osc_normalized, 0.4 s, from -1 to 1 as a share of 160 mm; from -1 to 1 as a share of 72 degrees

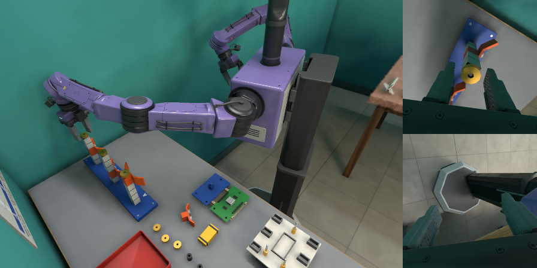R 255 -222 192, -49 -1 -87, -86 16 48, 94. L 642 414 186, 0 0 -100, 3 -100 0, 46. Base. Camera -142 796 758, 40 -65 -64, -87 -49 -6

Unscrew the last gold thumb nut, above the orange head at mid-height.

[0.000, 0.000, 0.000, 0.000, 0.000, 0.000, -1.00, 0.003, -0.001, -0.003, -0.002, 0.001, 0.011, 0.61, 0.000, 0.000, 0.000]
